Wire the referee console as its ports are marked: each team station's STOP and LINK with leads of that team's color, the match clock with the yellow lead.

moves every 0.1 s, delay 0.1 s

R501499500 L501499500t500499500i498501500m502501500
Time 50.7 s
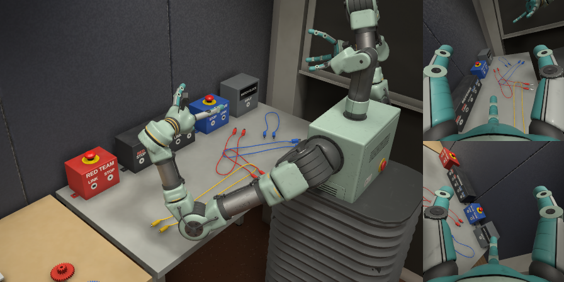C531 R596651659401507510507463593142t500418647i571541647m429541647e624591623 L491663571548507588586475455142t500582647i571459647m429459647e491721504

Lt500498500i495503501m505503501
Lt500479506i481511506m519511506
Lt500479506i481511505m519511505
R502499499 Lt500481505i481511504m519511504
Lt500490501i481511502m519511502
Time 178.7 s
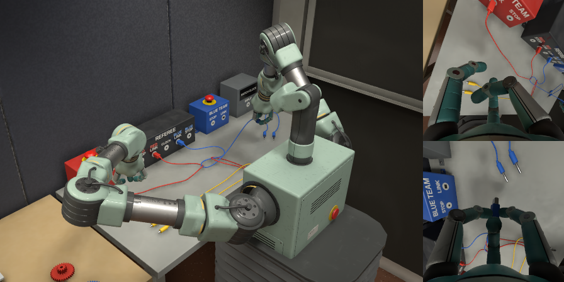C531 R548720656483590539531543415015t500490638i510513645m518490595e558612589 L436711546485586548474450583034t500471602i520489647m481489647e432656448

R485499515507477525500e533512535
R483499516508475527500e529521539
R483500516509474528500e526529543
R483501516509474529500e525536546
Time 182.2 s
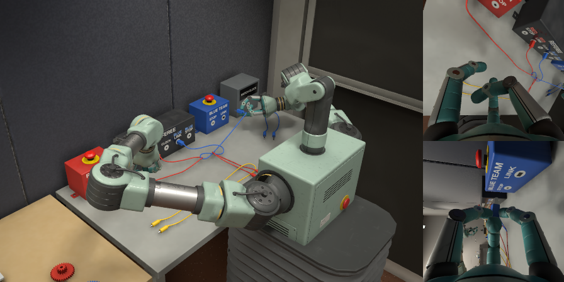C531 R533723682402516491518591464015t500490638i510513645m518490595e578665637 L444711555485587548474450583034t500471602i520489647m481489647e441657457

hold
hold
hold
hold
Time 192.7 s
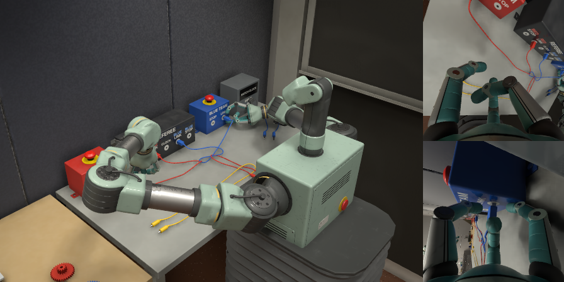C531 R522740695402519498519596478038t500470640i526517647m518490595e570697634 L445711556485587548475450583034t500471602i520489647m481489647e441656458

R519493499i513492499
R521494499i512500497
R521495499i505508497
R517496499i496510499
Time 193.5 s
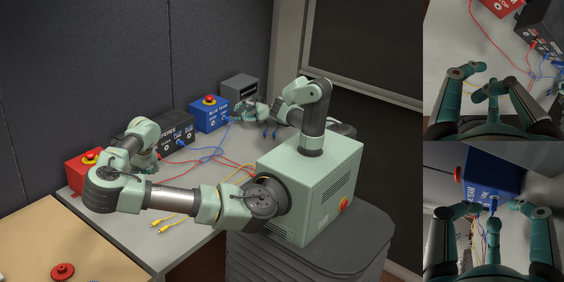C531 R530738695402518498518596479041t500470640i531518646m518490595e572698634 L445711555485587548475450583034t500471602i520489647m481489647e441656458

Ri499499501
hold
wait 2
R500498497
hold
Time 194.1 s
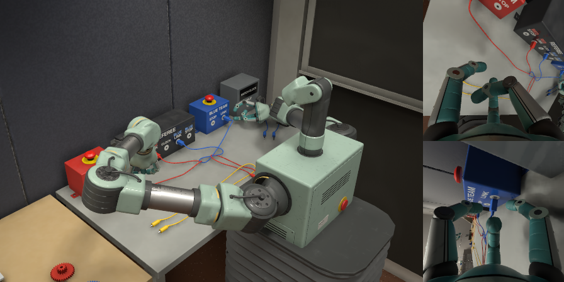C531 R530738695402518498518596479040t500470640i530517647m518490595e572698634 L445711555485587548475450583034t500471602i520489647m481489647e441656458

hold
hold
hold
hold
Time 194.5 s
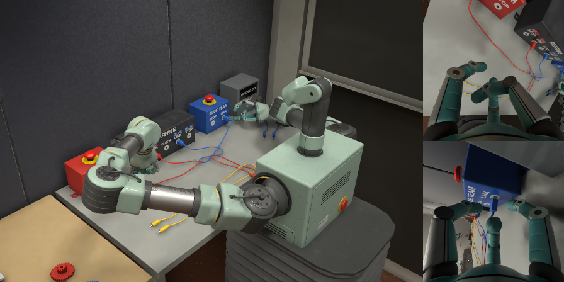C531 R530738695402518498518596479040t500470640i530517647m518490595e571698634 L445711555485587548475450583034t500471602i520489647m481489647e441656458

Rt500491501m499500509
Rt500500499m495502514
Rt500501500m493503515
Rm492504515
Rt500502500m491505514
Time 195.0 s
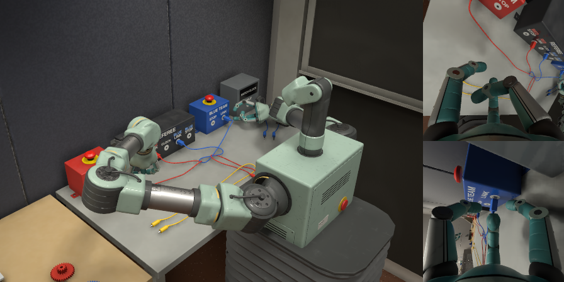C531 R530738695402518498518596479037t500469640i530517647m512492611e571698634 L445711555485587548475450583034t500471602i520489647m481489647e441656458

Rm490506514
Rm489507513
Rm488507512
Rm487508512
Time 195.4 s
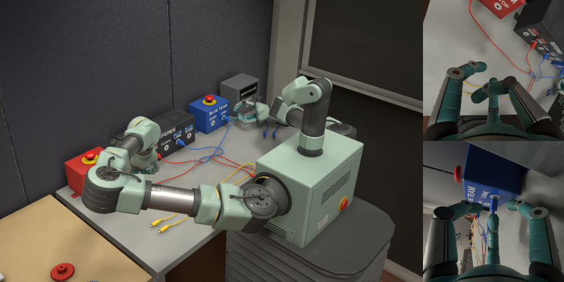C531 R530738695402518498518596479027t500470640i530517647m501500627e571698634 L445711555485587548475450583034t500471602i520489647m481489647e441656458

Rm486508511
Rt500500499m485508509
Rm485509508
Rt500499500m486508507
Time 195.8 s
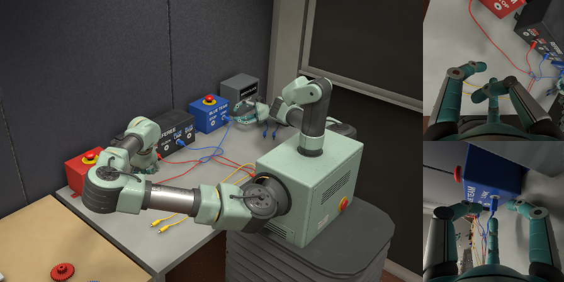C531 R530738695402518498518596479039t500471640i530517647m484509639e571698634 L445711555485587548475450583034t500471602i520489647m481489647e441656458

Rt500497503m489506505
Rt500499507i492496500m503498503
Rt500507506i490495500m505497503
Rt500513501m505497502
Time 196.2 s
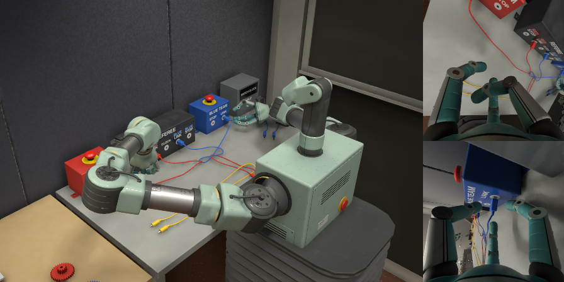C531 R530738695402518498518596479039t500470646i524514647m479512645e571698634 L445711555485587548475450583034t500471602i520489647m481489647e441656458

Rt500525490
Rt500528484
Rt500525484
Rt500520486
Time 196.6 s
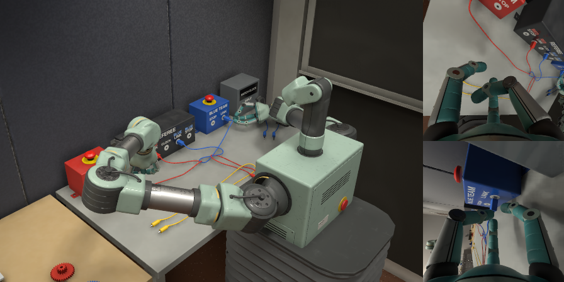C531 R530738695402518498518596479015t500501632i520512647m480511646e571698634 L445711555485587548475450583034t500471602i520489647m481489647e441656458

R501498498t500516487
Rt500515488
Rt500514487
Rt500512483
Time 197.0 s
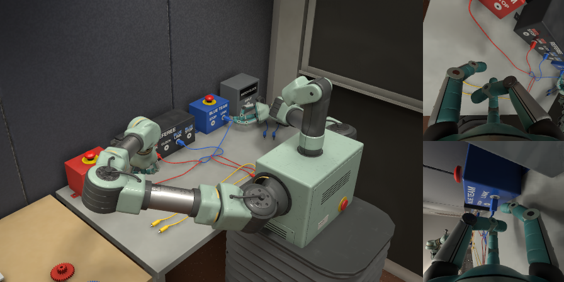C531 R530738695402518498518596479028t500521616i520512647m480511646e572698634 L445711555485587548475450583034t500471602i520489647m481489647e441656458

Rt500507488
Rt500503493
Rt500500495
Rt500500496
R501497498500500499500t500500496
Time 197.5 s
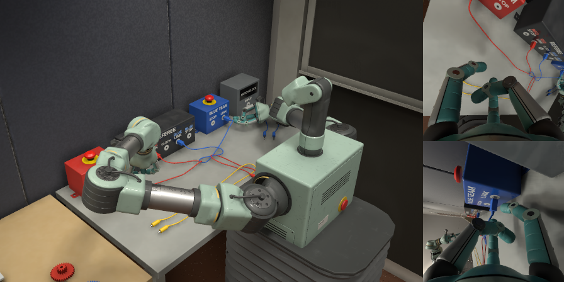C531 R530738695402518498518596479033t500528602i520512647m480511646e572698634 L445711555485587548475450583034t500471602i520489647m481489647e441656458

R500492496499503495500t500500497
R499486494498507490500
R496479491497512482500
R495474489496516475500t500500501
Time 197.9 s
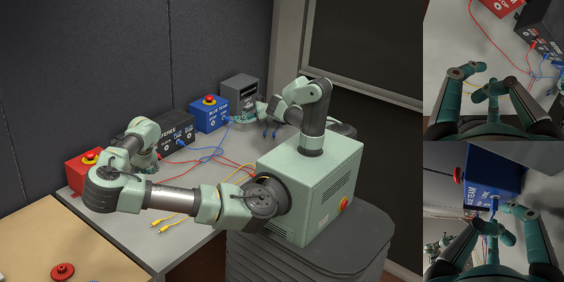C531 R530736695404526503525594476033t500528599i520512647m480511646e564692632 L445711556485587548475450583034t500471602i520489647m481489647e441656458

R494476488496519470500
R495480488496521468500t500500502
R495486488496522467500
R495489489495522467500t500500502
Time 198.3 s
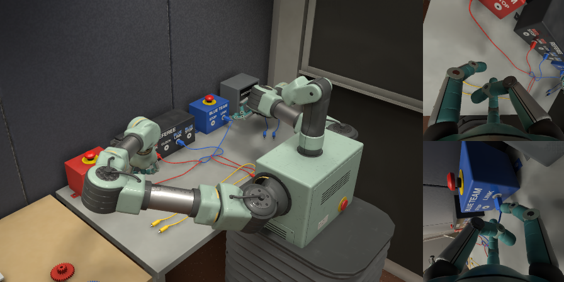C531 R528732692419556519547581465033t500528601i520512647m480511646e544679621 L445711555485587548475450583034t500471602i520489647m481489647e441656458

R494490490495522468500t500501502
R494489491496522468500
R493492492496520471500
R493496495497517476500
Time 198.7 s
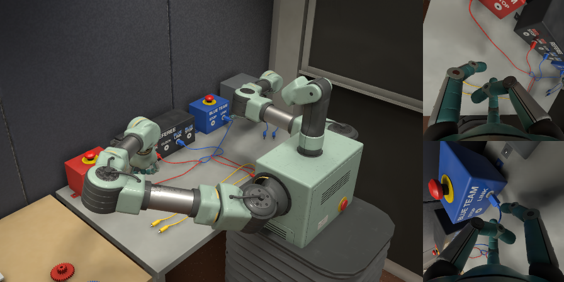C531 R527730689448580531561560449033t500529603i520512647m480511646e530678607 L445711555485587548475450583034t500471602i520489647m481489647e441656458

R494504498498512484500
R495511501
R496517503500503496500
R496520504
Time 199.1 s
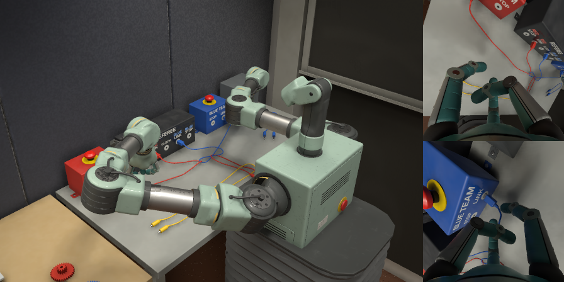C531 R525732689463587534563550441033t500529603i520512647m480511646e527682602 L445711555485587548475450583034t500471602i520489647m481489647e441656458

R496519504
R497515503
hold
R500504501
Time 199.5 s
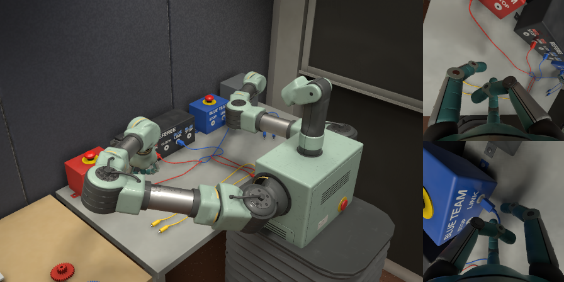C531 R524738690464587534564550441034t500529603i520512647m480511646e527686602 L445711555485587548475450583034t500471602i520489647m481489647e441656458

hold
hold
hold
hold
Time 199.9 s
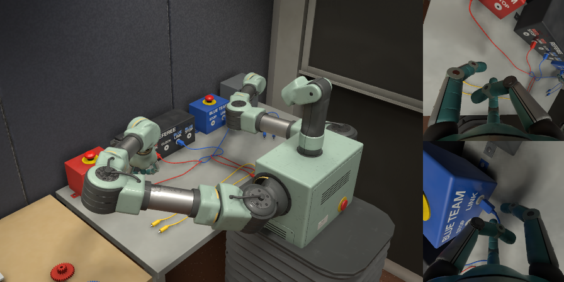C531 R523738691464587534564550441033t500529603i520512647m480511646e527686602 L445711555485587548475450583034t500471602i520489647m481489647e441656458

hold
hold
R502499500
R502499501
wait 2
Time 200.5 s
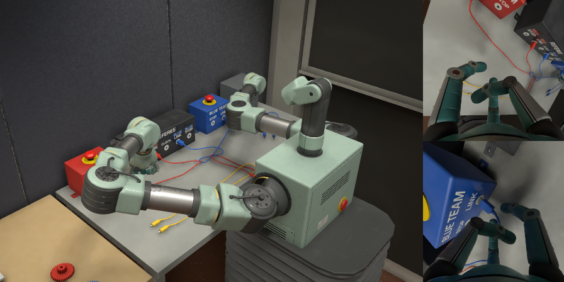C531 R524739691464587534564550441033t500529603i520512647m480511646e527686603 L445711555485587548475450583034t500471602i520489647m481489647e441656458

hold
hold
hold
hold
hold
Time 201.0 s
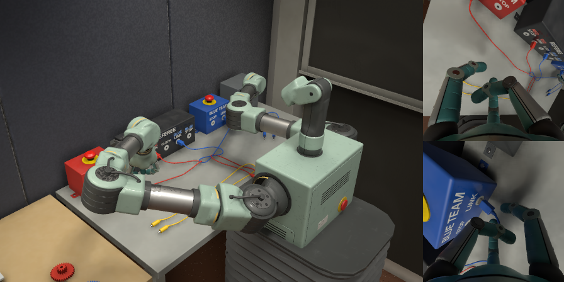C531 R524739691464587534564550441034t500529603i520512647m480511646e527686603 L445711555485587548475450583034t500471602i520489647m481489647e441656458

hold
hold
hold
hold
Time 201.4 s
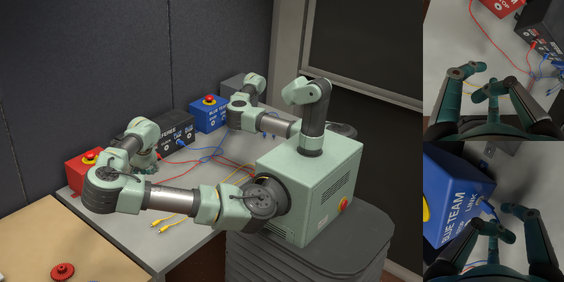C531 R524739691464587534564550441033t500529603i520512647m480511646e527686603 L445711555485587548475450583034t500471602i520489647m481489647e441656458

Ri492495501m508496501
hold
Ri492495501m508496501
Ri492495498m508495499
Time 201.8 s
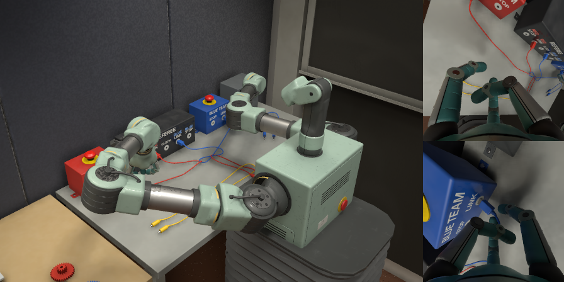C531 R524739691464587534564550441023t500529603i513508648m487508648e527686603 L445711555485587548475450583034t500471602i520489647m481489647e441656458

hold
hold
Ri496498499m505497498
Ri494497498m508496497
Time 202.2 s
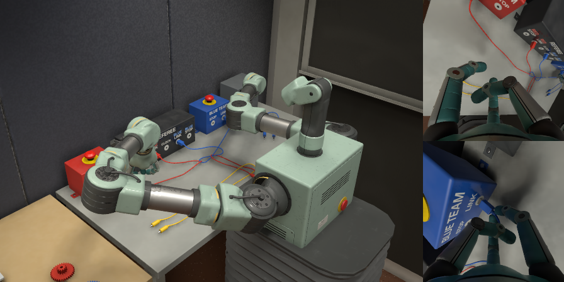C531 R524739691464587534564550441017t500529603i509505647m490505648e527686603 L445711555485587548475450583034t500471602i520489647m481489647e441656458

Rt500499498i492496497m510495496
Ri490496496m512495495
Ri488496495m513494494
Ri486496494m514495492
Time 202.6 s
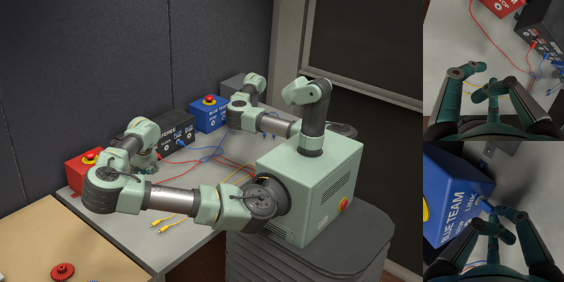C531 R524739691464587534564550441015t500528601i509504648m492504648e527686603 L445711555485587548475450583034t500471602i520489647m481489647e441656458

hold
hold
hold
R498499502
R495498505
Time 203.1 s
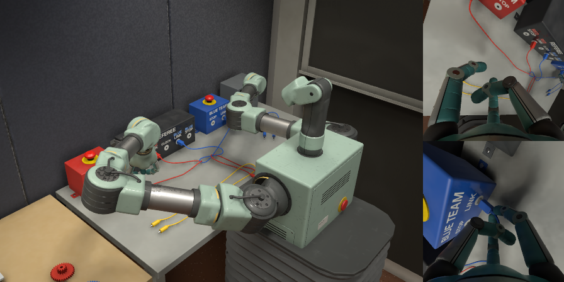C531 R524739691464587534564550441015t500528601i508503648m491504648e527686603 L445711555485587548475450583034t500471602i520489647m481489647e441656458

R493498507
R491497508
R490498509t500500499i498498497m503498498
R488498510i499497497m505494496
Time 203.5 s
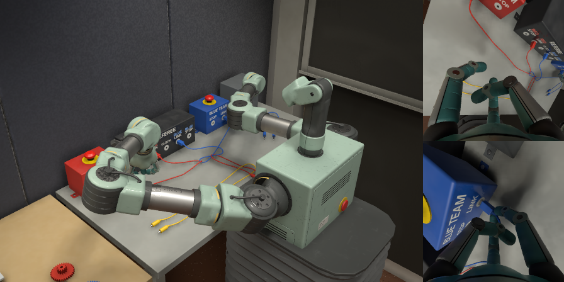C531 R523738692464587534564549441017t500528601i508507649m491508648e528686604 L445710555485587548475450583034t500471602i520489647m481489647e441656458

R488498510i499495496m506490494
R488497510t500500501i496489494m507483492
R487496510t500500502i494484493m509479491
R486496511501499502500m507480493
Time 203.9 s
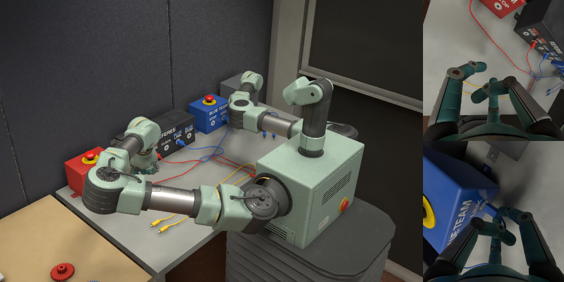C531 R521738694465587533564549440022t500528600i510511647m492512647e530687605 L445710555485586548475450583034t500471602i520489647m481489647e441656458

R488496510
Rt500501501m502489499
R489497509m503481498
Rt500500499m504480497
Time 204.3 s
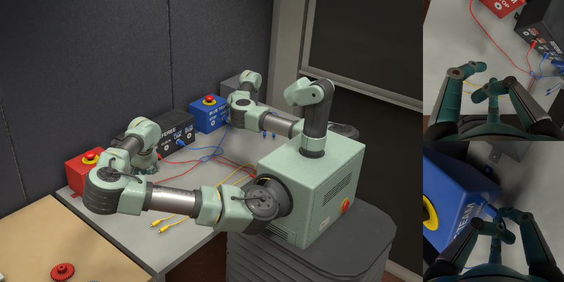C531 R521738695465588533564548440026t500528602i509513647m490516649e531687607 L445710555485586548475450583034t500471602i520489647m481489647e441656458

hold
Ri495495496
R494501504
R496502502e499499499
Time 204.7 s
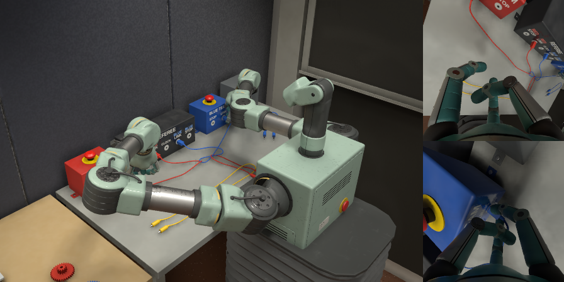C531 R519737695464588533564548441026t500528601i510496643m489522650e531686607 L445711555485587548475450583034t500471602i520489647m481489647e441656458

R499502499
R502503496
R504503495
R506502493
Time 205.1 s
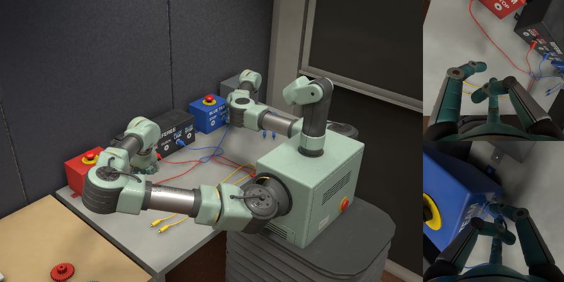C531 R521738694464587533564549441023t500528601i510494643m489515650e529685606 L445711555485587548475450583034t500471602i520489647m481489647e441656458

R506501493
R505500494t500500499
Ri494502498m506486496
Ri493503498
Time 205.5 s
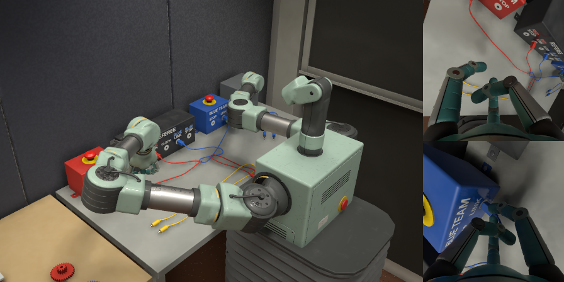C531 R522739693463587534564550441020t500528600i510492642m489506650e528686604 L445711555485587548475450583034t500471602i520489647m481489647e441656458

Ri493503498
Rt500500501i493502498m507490496
Rt500500502m508490496
Ri510505502m494501500
Ri508505500m492505500
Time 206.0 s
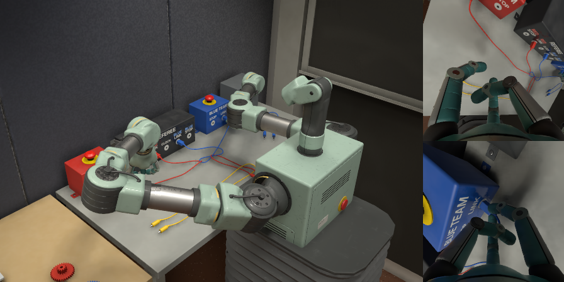C531 R522738692463587534564550441020t500528602i511492642m488504651e528686604 L445711555485587548475450583034t500471602i520489647m481489647e441656458

hold
R501499500t500500498i508506500m493506499
Ri507511503m497504498
Ri504512504
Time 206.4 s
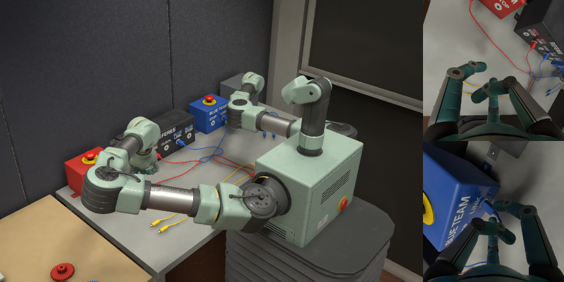C531 R522738692463587534564550441031t500528600i521500643m480510649e528685604 L445711555485587548475450583034t500471602i520489647m481489647e441656458

Ri500510504m500501498
Ri498506502
Rt500500501i498503501
hold
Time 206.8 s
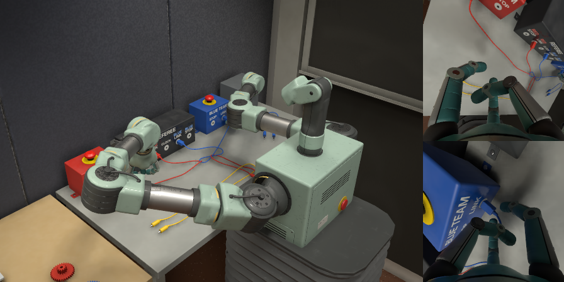C531 R522738692463586534564550441033t500528600i521511646m481511647e528686604 L445711555485587548475450583034t500471602i520489647m481489647e441656458

Rt500500502i499501500
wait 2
R503492498
R505485496
R508474494
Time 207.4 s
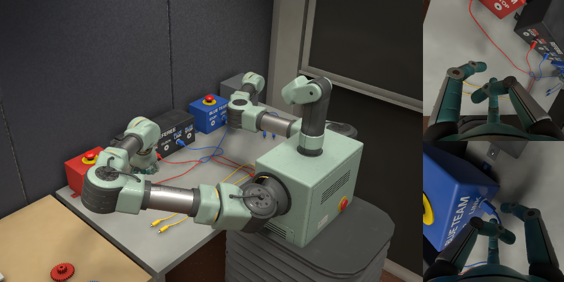C531 R522738692463587534563550441033t500528602i520511646m481511647e528685604 L445711555485587548475450583034t500471602i520489647m481489647e441656458

R512467491500502500500
R518465487497509499500
R526468482494517498500
R533475478491525497500
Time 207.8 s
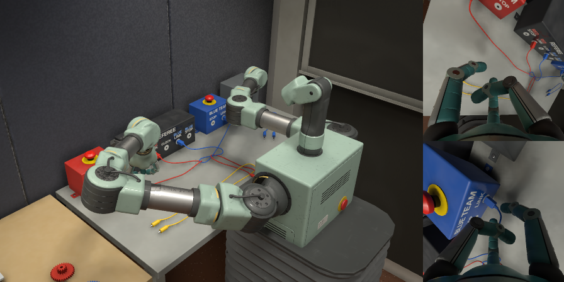C531 R526729690465587535561549438033t500528602i520511646m481511647e526678601 L445711555485587548475450583034t500471602i520489647m481489647e441656458

R538481476490530497500
R540488476489533496500
R540493476489534496500
R539498478488534496500
